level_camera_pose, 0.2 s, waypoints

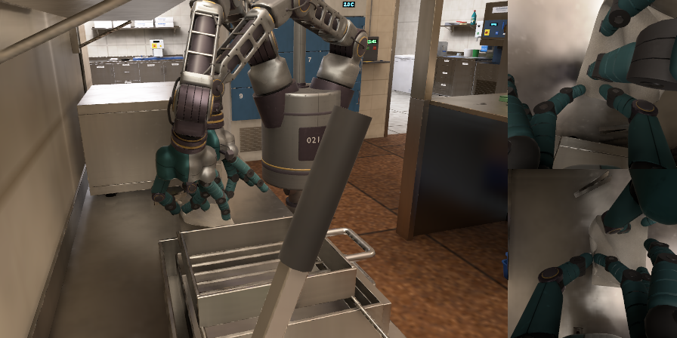R -210 455 1040, -22 88 42, 95 9 31, 0, tips 0 -13 233, 37 125 232, 0 14 236, -37 125 232. L -131 492 1167, 0 100 0, -84 0 -54, 30, tips 0 30 231, 37 -164 207, 0 -28 234, -37 -161 209. Camera 525, 0 32 95, 100 1 0
R447614510478588542595509531000t500500500i500500500m500500500r500500500 L467623542500600500416500446030t500500500i500500500m500500500r500500500

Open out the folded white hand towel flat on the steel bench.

Rt500521490m500468484 L467622542500600500416500446039t500505500m500495500r500497497
